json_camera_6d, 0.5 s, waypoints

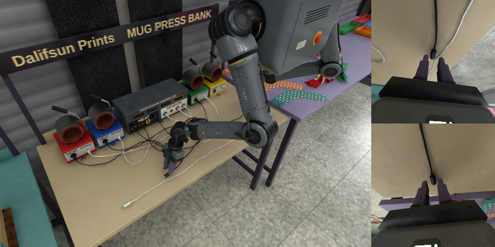R 443 -136 1495, 18 61 77, -70 -47 54, 25. L -80 213 1092, -26 86 43, 69 48 -55, 25. Base. Camera 1730, 0 -75 -66
{"right": {"position": [0.443, -0.136, 1.495], "rotation": [-0.689, 0.641, -0.338, -0.701, -0.472, 0.535], "gripper": 0.025}, "left": {"position": [-0.080, 0.213, 1.092], "rotation": [0.680, -0.155, 0.716, 0.686, 0.479, -0.548], "gripper": 0.025}, "base": [0.000, 0.000, 0.000]}

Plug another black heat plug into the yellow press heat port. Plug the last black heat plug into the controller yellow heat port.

{"right": {"position": [0.443, -0.119, 1.512], "rotation": [-0.690, 0.641, -0.338, -0.701, -0.472, 0.535], "gripper": 0.025}, "left": {"position": [-0.082, 0.234, 1.112], "rotation": [0.675, -0.159, 0.720, 0.692, 0.474, -0.544], "gripper": 0.025}, "base": [0.000, 0.000, 0.000]}
